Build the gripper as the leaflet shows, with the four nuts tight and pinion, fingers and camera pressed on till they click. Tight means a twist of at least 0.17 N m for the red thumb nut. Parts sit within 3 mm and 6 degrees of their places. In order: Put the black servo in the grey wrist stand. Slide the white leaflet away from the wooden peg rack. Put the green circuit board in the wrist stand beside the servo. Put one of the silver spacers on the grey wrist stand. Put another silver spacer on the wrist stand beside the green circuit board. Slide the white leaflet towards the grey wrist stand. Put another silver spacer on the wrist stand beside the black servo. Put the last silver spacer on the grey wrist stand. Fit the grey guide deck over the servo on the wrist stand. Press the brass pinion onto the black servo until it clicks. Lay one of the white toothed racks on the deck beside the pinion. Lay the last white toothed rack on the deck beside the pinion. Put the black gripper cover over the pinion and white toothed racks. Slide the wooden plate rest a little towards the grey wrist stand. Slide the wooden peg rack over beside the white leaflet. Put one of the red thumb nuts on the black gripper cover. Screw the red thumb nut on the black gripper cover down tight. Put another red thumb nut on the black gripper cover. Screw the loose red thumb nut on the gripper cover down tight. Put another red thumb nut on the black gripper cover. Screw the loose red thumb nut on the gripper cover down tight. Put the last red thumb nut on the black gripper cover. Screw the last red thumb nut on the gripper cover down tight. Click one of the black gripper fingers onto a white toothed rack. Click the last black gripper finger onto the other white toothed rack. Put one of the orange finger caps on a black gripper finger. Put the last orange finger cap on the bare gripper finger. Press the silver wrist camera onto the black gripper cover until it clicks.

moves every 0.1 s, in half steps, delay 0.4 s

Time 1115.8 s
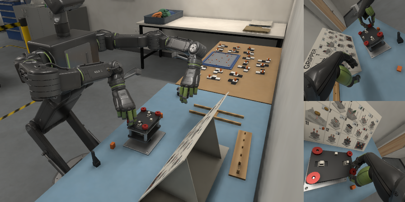C530 R471637441501600501528501404017t516530624i524562625m506562625r490542556l478541551e418571409 L533630474501600500538500593029t515475624i523431625m507430626r490460566l478461560e498584553

hold
R497498503
R497498503500500500500t501511497i498493498
Rt500505499i499497499m500497499
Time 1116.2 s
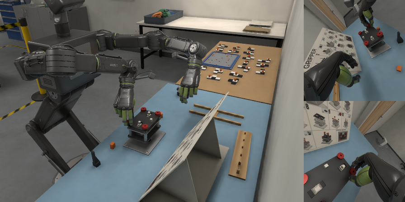C530 R471637441501600500485500401017t516530624i524562625m506563625r490543556l478541551e423563417 L533630475501600500538500593029t515475624i523431625m507430626r490460566l478461560e498584553

Rt500499500i500501500m500501500
Rt500497500i500502500m500503500
Rt500495500i500504500m500504500
R497498501m500503500
Rt500498500
hold
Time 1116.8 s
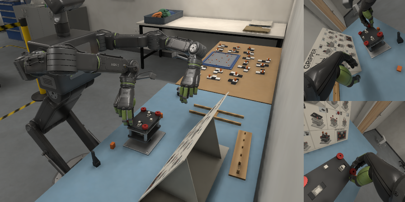C530 R471637441501600500484500401019t516529624i524564625m506564625r489543556l478542551e423563417 L533630474501600500538500593029t515475624i523431625m507430626r490460566l478461560e498584553

Ri500502500m500501500r500498503l501498502
R498496499t500499500r500499503l500499503
Rr500498506l501498506
R498494499500484500500r500500504l500500504
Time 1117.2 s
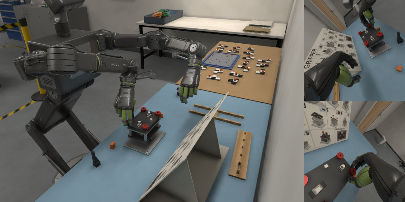C530 R471637441501600500485500401027t515526624i524567625m506568625r489543556l478542551e423563417 L533630475501600500538500593029t515475624i523431625m507430626r490460566l478461560e498584553

R496492501500460500500
R496492501500434500500r500500502l500500502
R496494499500414500500r500500502e449482461
R496494499500404500500
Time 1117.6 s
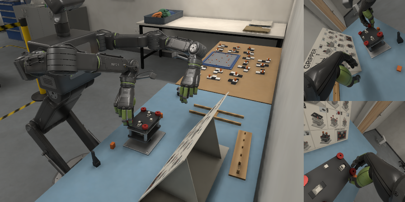C530 R471637441501600500489500401029t515525624i524569625m506568625r490541561l478540556e423563417 L533630474501600500538500593029t515475624i523431625m507430626r490460566l478461560e498584553

R496496499500400500500r500500502l501500501e425496445
R496498499501398498500l501500501
R496498499501398498500e411514445
R496498499500402500500r500499501l500499501
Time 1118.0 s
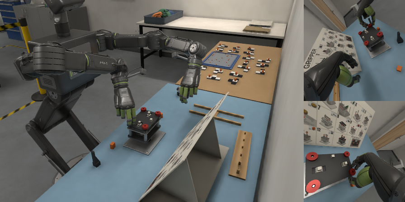C530 R470636441500600500548500412029t515525624i524569625m506568625r490541564l478540558e413559409 L533630474501600500538500593029t515475624i523431625m507430626r490460566l478461560e498584553

R498498499500404500500e430508470
R498498499502414501500e448496484
R498498499503430499500
R500498500503440499500
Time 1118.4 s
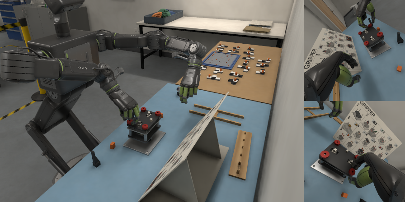C530 R470636441500600500595500470029t515525624i524569625m506568625r490541565l479539559e395562397 L533630474501600500538500593029t515475624i523431625m507430626r490460566l478461560e498584553

R500498500500442500500e494520492
R502496501501440498500e497550484
R502498501501438498500e502574482
R498500499500438500500e511582487
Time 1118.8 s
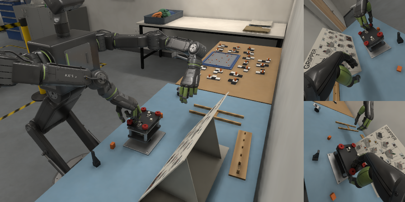C530 R470636441500600500596500526029t515525624i524569625m506568625r490540566l478539560e386562395 L533630474501600500538500593029t515475624i523431625m507430626r490460566l478461560e498584553

R497500501500426500500e523586493
R497502501500412500500t500501500i500497500m500497500
R499504502500416500500t500504500i500495500m500495500
R501506503501432498500i500495500m500495500
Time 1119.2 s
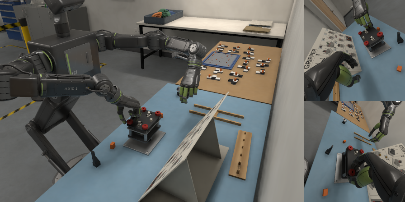C530 R470636440501600500575500566029t515525624i524569625m506568625r490540566l478539560e387575391 L533630474501600500538500593029t515475624i523431625m507430626r490460566l478461560e498585553

R499502502501458498500t500504500i500494500m500494500
R497500501498484499500t500503500i500494500m500499500
Rt499499500i500494500
Rt500503499i499498499m500497498
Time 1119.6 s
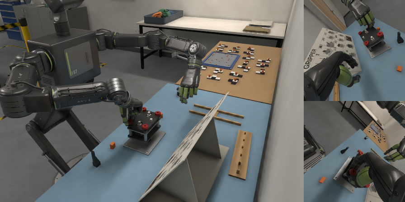C530 R470637440501600501525499597022t515528624i524565626m506565626r490540566l478539560e396585393 L533630474501600500538500593029t515475624i523431625m507430626r490460566l478461560e498584553

R498500499500518500500t501508498i498497498m500494498r500500497l501501498
R500500500500540500500t501511497i498496498m500493497l501501497
R498498499500562500500t501510498m500494498e456480486
R497498501500578500500t501509498r500500497l501501497 Le500502494
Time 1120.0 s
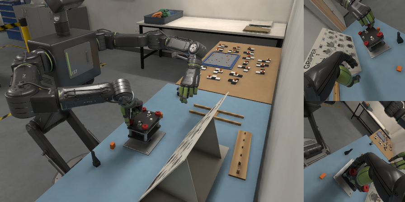C530 R470637440501600500518500598020t515528624i525561626m506564626r490540566l478539560e398586394 L533630474501600500538500593029t515475624i523431625m507430626r490460566l478461560e498584553

R496498501500582500500
R497498501501576498500t501510497i499494498r500500497l500500498
R497500501501568498500t501511497i499493498m500492497r500501497l500500498
R496498501500566500500t501512497l500500498
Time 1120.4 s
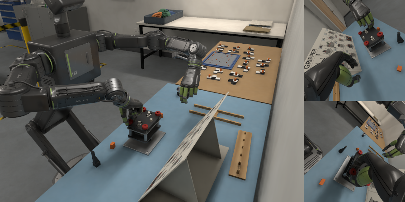C530 R470637440500600500558500582018t515530624i524562625m506563625r490540562l479540556e390581391 L532630475500600500538500592029t515475624i523431625m507430626r490460566l478461560e498585553

R496498501499568502500r500501497l500501498e505496504
R497500503499570502500t501511497l500501498
R497500503500574500500r500501498
R497498501500584500500
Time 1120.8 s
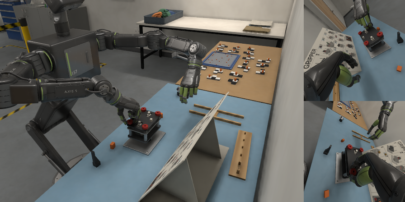C530 R470637441501600500591499540017t515531624i524562626m506563626r490541559l479540554e385575391 L533630474501600500538500593029t515475624i523431625m507430626r490460566l478461560e498584553

R497500503499592502500
R497500503499598502500e585492535
R497500503497600501500
R497500503497602501500
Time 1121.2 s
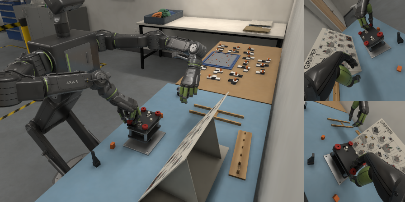C530 R470637441501600501599499485017t515531624i524562626m506563626r490542557l478541552e390575392 L533630474501600500538500593029t515475624i523431625m507430626r490460566l478461560e498584553

R499500504499602502500e588500555
R497500503501602503500e578470564
R497500503499596504500e568446572
R497498503499580504500e551450564
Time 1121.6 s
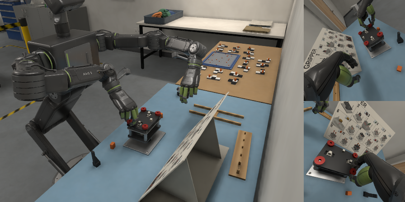C530 R470637441502600501562499421017t515531624i524562626m506563626r490542557l478541552e408574401 L533630474501600500538500593029t515475624i523431625m507430626r490460566l478461560e498584553

R497498503499556502500e530468543
R497498503500528500500
hold
hold
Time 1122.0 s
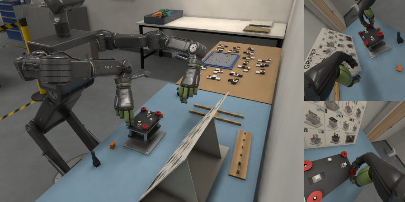C530 R471638441501600500497500400017t515530624i524562626m506563625r490542557l478541552e422566414 L533630474501600500538500593029t515475624i523431625m507430626r490460566l478461560e498584553

hold
Rt501507498i499495498m500495498r500501499
Rt500502500i500499500m500499500r500500499
R497498503502500501500t500498500i500502500m500501500r500499500
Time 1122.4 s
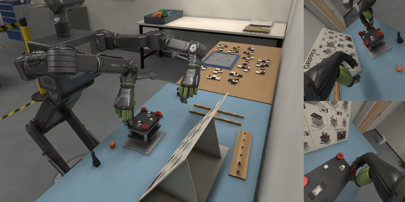C530 R471638441501600500484500401017t515530624i524562626m506563626r490542556l478541552e423564417 L533630474501600500538500593029t515475624i523431625m507430626r490460566l478461560e498584553

Rt500496500i500504500m500503500r500499500
Rt500495500i500504500m500504500
Rt500497500
Rm500502500
Ri500502500m500502500r500499502l500499502
Rm500501499r500499506l501497503
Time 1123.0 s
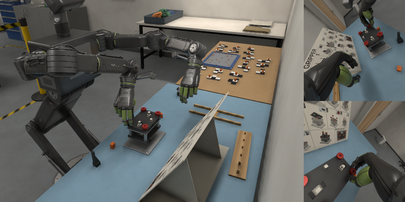C530 R471637441501600500484501401024t515527624i524566626m506566626r490542556l478541552e423564417 L533630474501600500538500593029t515475624i523431625m507430626r490460566l478461560e498584553

R498496499t500499500l501499505
R498494499500494500500
R496492499500472500500r500500502l500500503
R496492499500448500500r500500502l500499502e474482481
R496492499500424500500r500500502l500500502e459478470
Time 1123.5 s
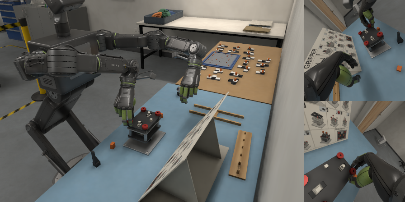C530 R471638441501600501484501401028t515526624i524569626m506569625r490540560l479539554e423564417 L533630474501600500538500593029t515475624i523431625m507430626r490460566l478461560e498584553

R496494499500406500500r500500502l500500502e443486455
R496496499501400498500r500500502
R496498499501400498500e421504444
R496498499500400500500
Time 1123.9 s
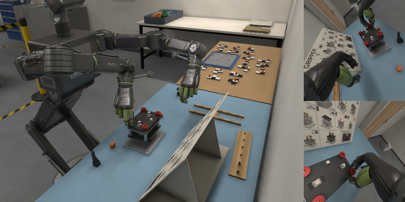C530 R471636441500600501513500401029t515525624i524569626m506569625r490540563l479539558e418561413 L533630474501600500538500592029t515475624i523431625m507430626r490460566l478461560e498584553

R497498501500400500500e416514453
R498498499501402498500
R498498499501406498500e436502476
R498498499502420501500
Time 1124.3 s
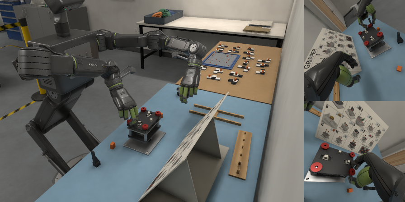C530 R470636441500600500577500437029t515525624i524569626m506569625r490540566l478539559e401561401 L533630474501600500538500593029t515475624i523431625m507430626r490460566l478461560e498584553

R500496500502436501500
R501498498503442499500
R501498498501442498500e492536487
R500498500501440498500e497564482
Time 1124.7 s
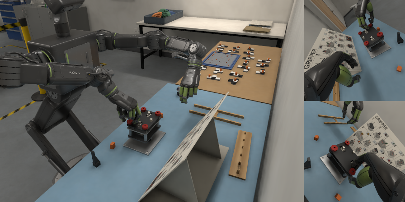C530 R470636441500600499600500504029t515525624i524569626m506569625r490540566l478539559e388562395 L533630474501600500538500593029t515475624i523431625m507430626r490460566l478461560e498584553

R499498502501438498500e503582482
R500498500500432500500e519582491
R498502499500420500500e537570503
R497504501500412500500t500503500i499493499m500496500 Le499496496
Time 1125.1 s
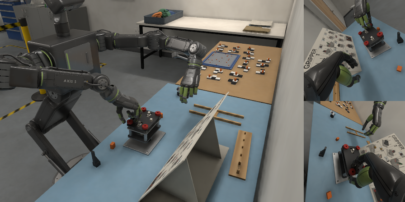C530 R470636441500600500588500547029t515525624i524569626m506569625r490540566l478539559e386569392 L533630474501600500538500593029t515475624i523431625m507430626r490460566l478461560e498584553

R499502504501424498500e555530517 Le499490497
R501502503501444498500t500503500m500496500
R497508501498472499500t500503500i500501500m500495500
R499498502498492499500i500501500
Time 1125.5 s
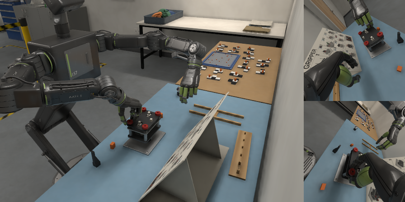C530 R470637440500600500550500586029t515525624i524569626m506569625r490540566l478539559e392583392 L533630474501600500538500593029t515475624i523431625m507430626r490460566l478461560e498584553

Rt500498500m500495500
R497500501500508500500t500502499i500498499m500499499
R497500501500528500500t501508498i500495499m500497498r500500498l501500498
R498500499500552500500t501514496i499493498m500495497r500500497
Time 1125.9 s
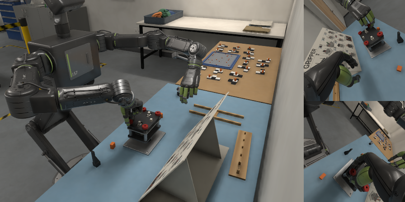C530 R470637440501600501519499598021t515528624i524564625m506564625r490540566l478539559e398586394 L533630474501600500538500593029t515475624i523431625m507430626r490460566l478461560e498583553

R498498499500572500500t501512497i499495499l501501497e454476486
R496498501500582500500t501507498i499497499m500496498r500500497
R496498501500578500500t501508498i499496499m500495498r500500497l501500498e464458493
R497498501500572500500t502509498i499495499m499493498l500500498
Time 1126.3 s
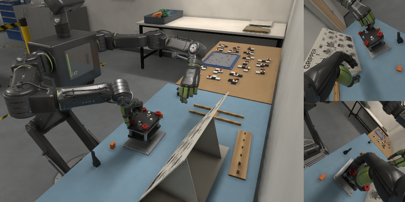C530 R470638440501600500532500595019t515529624i524563625m506563625r490540565l479539558e393585392 L533630474501600500538500593029t515475624i523431625m507430626r490460566l478461560e498583553

R497498501500568500500t502510497i499493498m499492497r500500497l500500498
R497498503498568499500l500500498e496496499
R497498503498570499500r500501497l500501498
R497498501500572500500l500501498
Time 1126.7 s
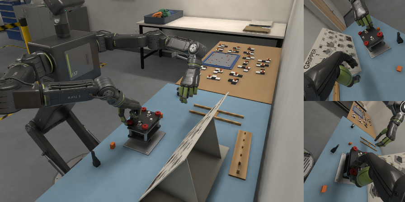C530 R470637440500600500579499561019t515530623i523563625m507564625r490540561l479540556e385576391 L533629474501600499538500593029t515475624i523431625m507430626r490460566l478461560e498583553

R497498501500580500500t501510498l500501498
R497500501500590500500r499501498
R497498503499596502500e580494532
R497498503499600502500
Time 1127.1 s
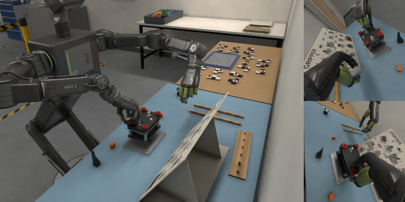C530 R470637441501600500599499514018t515530623i523563625m506563625r491541558l479540553e387576391 L533630474501600500538500593029t515475624i523431625m507430626r490460566l478461560e498583553

R497498503497602501500m500493498r500502499l500501499e597494552
R497498503497602501500
R499500504499602504500e584486560
R497500503499600504500e576454572
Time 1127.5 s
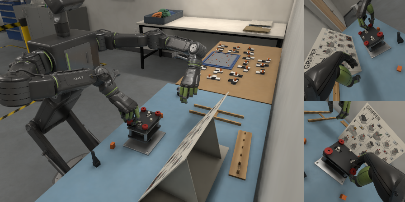C530 R470638441501600501586500449018t515530624i524563625m506563625r490542556l479541551e401575397 L533630474501600500538500593029t515475624i523431625m507430626r490460566l478461560e498583553

R497498503499586502500e556440568
R497498503499566502500e538446558
R497498503499540502500
Re510490516
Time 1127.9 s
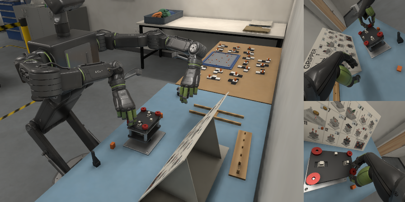C530 R471638441501600501526501403018t515530624i524563625m506563625r490543556l478542551e418570409 L533630474501600500538500593029t515475624i523431625m507430626r490460566l478461560e498583553

hold
hold
Rt501509498i499494499m500495498
Rt500504499i500498499m500498499
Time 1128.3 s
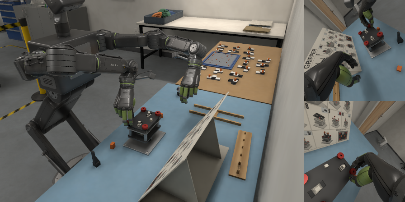C530 R471638441501600500484500401018t515530624i524563625m506563625r490543556l478542551e423563417 L533630474501600500538500593029t515475624i523431625m507430626r490460566l478461560e498583553

R497498503t500499500i500501500m500501500
Rt500497500i500503500m500503500
R497498501t500496500i500503500m500503500
hold
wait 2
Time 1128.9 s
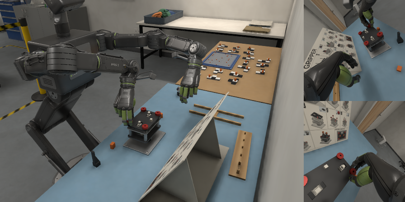C530 R471638441501600500485500401020t515529624i524565625m506565625r490543556l478542551e423563417 L533630474501600500538500593029t515475624i523431625m507430626r490460566l478461560e498583553

Rm500502500r500499501l500500501
Ri500501500r500498504l500498504
R498496499t500499500r500499503l501497504
R497494501500482500500r500498506l500499504
R497492501500458500500r500499504l500500502
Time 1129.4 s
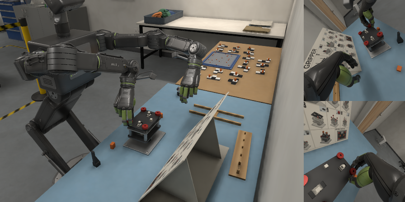C530 R471638441501600500485500401026t515526624i524567625m506567625r490543556l478542551e423563418 L533630474501600500538500593029t515475624i523431625m507430626r490460566l478461560e498583553

R496492499500432500500i500501501r500500504l500500502
R496492499500412500500t500499501r500501503e448482458
R496494499501402498500i500501500r500500502l501500502e434486450
R496496499501400498500r500500502
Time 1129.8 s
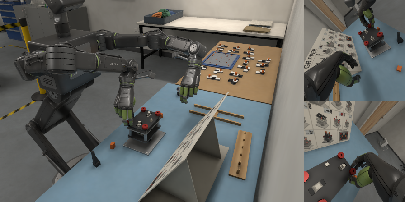C530 R471637441500600500500500400028t515525624i524568625m506569625r490541562l478540555e421562416 L533630474501600500538500593029t515475624i523431625m507430626r490460566l478461560e498583553

R496498499500400500500r500499501l500500502e417508443
R496498499500400500500r500499501l500500502
R496498499500400500500r500499501e416516455
R496500499500402500500e431506472
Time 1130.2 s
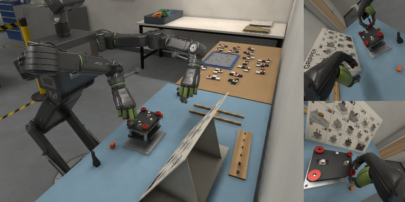C530 R470636441501600500566500424029t515524625i524569625m506569625r490541565l479540557e408559405 L533630474501600499538500593029t515475624i523431625m507430626r490460566l478461560e498583553

R498498499503416499500e452494487
R500496500503432499500
R500496500503440499500
R501498498501442498500e489526488
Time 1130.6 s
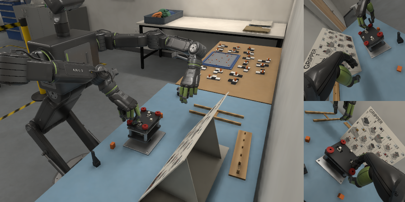C530 R470636441500600499600500490030t515524625i524569625m506569625r490540566l478540559e391561396 L533630474501600500538500593029t515475624i523431625m507430626r490460566l478461560e498583553

R502498501500442500500e496558480
R500498500500440500500e500578479
R498500499500438500500e509580486
R497502501500428500500e526578496
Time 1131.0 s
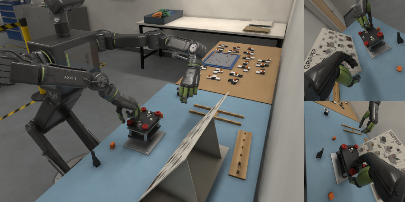C530 R470636441501600500593499538030t515524625i524569625m506569625r490540566l478540559e386562394 L533630474501600500538500593029t515475624i523431625m507430626r490460566l478461560e498583553

R499502502500414500500t500504500i500498500m500497500
R499502502501416498500t500506500i500495500m500495500
R499504502501432498500t500506500m500495500
R499504502500458500500t500506500i500495500m500495500
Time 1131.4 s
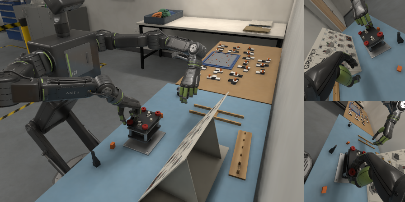C530 R470636440500600500564500577029t515524625i524569625m506569625r490540566l478540559e388579391 L533630474501600500538500593029t515475624i523431625m507430626r490460566l478461560e498583553

R499502502t500500499i500495500m500499500
Rt500500499i500495500
R497500501498500499500t500508498i499498499m500497499
R497500501498516499500t501515497i499497499m500494498r500500498l501500498
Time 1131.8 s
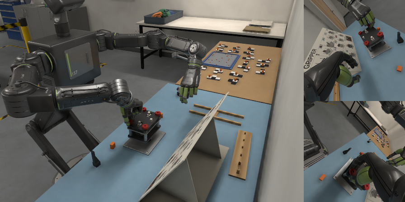C530 R470637440501600501520499598020t515529625i524564625m506564626r490540566l478540559e398585394 L533630474501600500538500593029t515475624i523431625m507430626r490460566l478461560e498583553

R497500501500540500500t502517496i499496498m500492497r500500497
R497500501500562500500l501500497
R497498501500578500500t502516495i499494498m500492497r500500497e454464487
R497498501500582500500t502518494i498493498m500491496r500500497l500500498
